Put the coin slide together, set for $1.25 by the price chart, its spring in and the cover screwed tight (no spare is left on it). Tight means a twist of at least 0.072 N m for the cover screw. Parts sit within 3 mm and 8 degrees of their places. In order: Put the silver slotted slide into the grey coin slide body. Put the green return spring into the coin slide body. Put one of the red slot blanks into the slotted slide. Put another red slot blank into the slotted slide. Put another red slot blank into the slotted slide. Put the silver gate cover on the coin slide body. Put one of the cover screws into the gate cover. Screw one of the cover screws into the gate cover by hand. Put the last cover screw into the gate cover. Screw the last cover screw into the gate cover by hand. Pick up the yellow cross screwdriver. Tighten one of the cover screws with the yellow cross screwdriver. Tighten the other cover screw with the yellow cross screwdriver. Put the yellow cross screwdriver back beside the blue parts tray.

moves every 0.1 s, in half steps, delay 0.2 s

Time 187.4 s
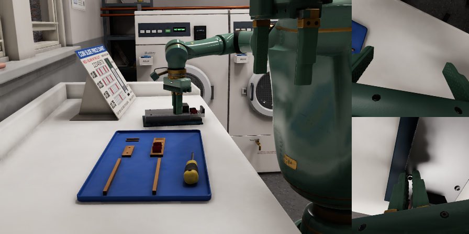C514 R499580572500600499450501587008e561518607 L535521384499600500526501403110e601469350

R496498500501602503500
R496498500501602503500
R496498500501600503500
R496498500502602501500e501508498
R497498501499602502500
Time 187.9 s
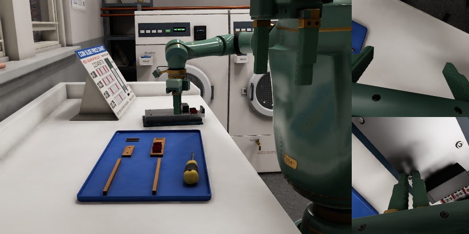C514 R499580571499600500538501593008e561519607 L535521384499600500526501403110e601469350

R497498501499602502500
R497496501502600501500
R497496501502600501500e499506497
R497496501502602501500
R497496501499602502500
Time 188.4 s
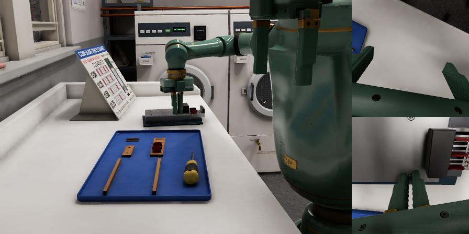C514 R499580570500600501596500527008e561521607 L535521384499600501526501403110e601469350

R499496502500602500500e501510498
R499496502502602501500
R499496502502600501500
R499496502500600500500
R499496502500596500500e501514498
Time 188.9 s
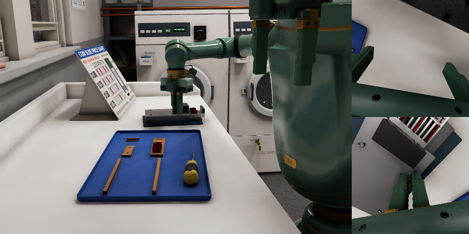C514 R498580570500600501585500447008e561523607 L535521384499600501526501403110e601468350

R499496502502562501500
hold
hold
R500496500500500500500
hold
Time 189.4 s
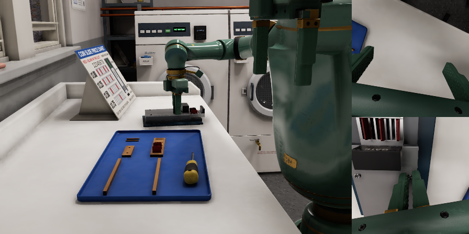C514 R498580570501600501536501407008e561525607 L535521384499600501526501403110e601468350

hold
R500496500499498502506
hold
hold
hold
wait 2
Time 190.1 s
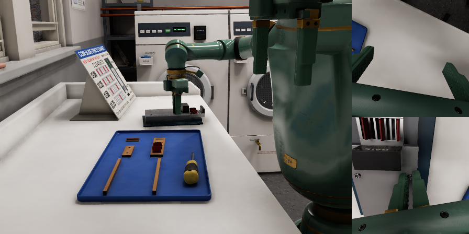C514 R498580570501600501537500407008e561525607 L535521384499600501526501403110e601468350

R502500501
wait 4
R500500500500456500500
R500500500500414500500
R500498500500394500500
R500498500502392501500
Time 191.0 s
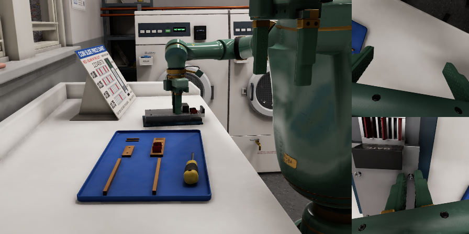C514 R498580570501600501547501412014e561524607 L535521384499600501526501403110e601468350

R500498500502390501500e500496500
R500500500500390500500
R502500501500390500500
R503500499500392500500
R501498498500392500500e500498500
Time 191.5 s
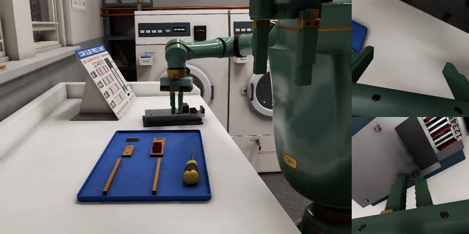C514 R498580570499600501598501479014e561522607 L535521384499600501526501403110e601468350

R500498500500392500500
R499498502500392500500
R500500500500392500500
R500498500500390500500
R502498501500390500500e503498499
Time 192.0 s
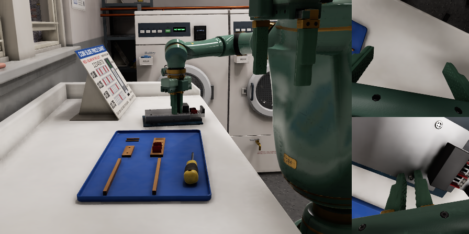C514 R499580571499600500565501576014e561520607 L535521384499600501526501403110e601468350

R502500501500392500500
R500500500499392502500
R501498498500392500500
R500498500500392500500e499498502
R500500500500392500500
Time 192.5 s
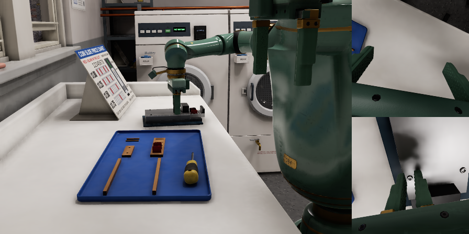C514 R498580571499600499482501598014e560518607 L535521384499600501526501403110e601469350

R500500500500392500500
R503498499500390500500
R503498499500390500500e500500500 Le500498500
R500500500500392500500
R500500500500392500500
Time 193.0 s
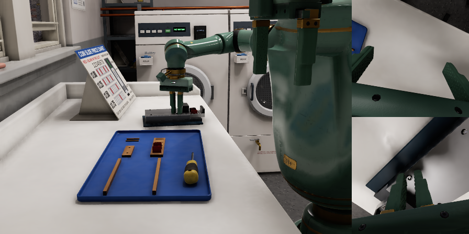C514 R498580571500600499405501530014e560517607 L535521384499600501526501403110e601469350

R502500501500392500500
R500498500500390500500
R500500500500390500500e499500502
R500500500501398498500
R502500501500436500500
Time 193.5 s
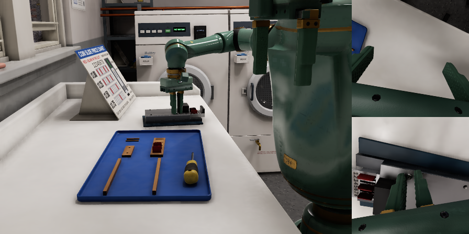C514 R498580571501600499422500438014e560516607 L535521384499600501526501403110e601469350

R502500501500476500500
R500498500500496500500
R500498500
hold
hold
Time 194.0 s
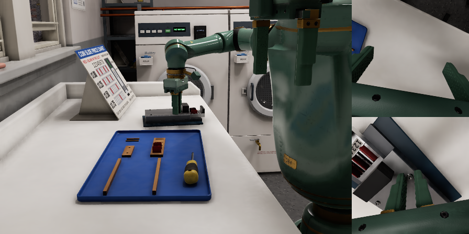C514 R498580571501600500460501408014e560516607 L535521384499600501526501403110e601469350

hold
R503502499500500500497
hold
R503502499500500500497
R503500499
hold
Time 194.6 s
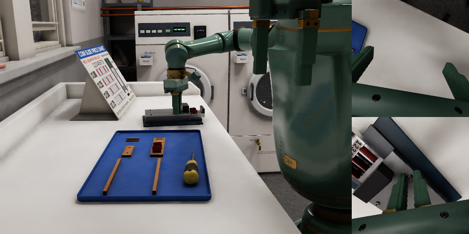C514 R498580571501600500460501408011e560516607 L535521384499600501526501403110e601469350

hold
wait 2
R503500499500540500500
R503500499500580500500
R503500499498598499500e502506501
R503500499498598499500
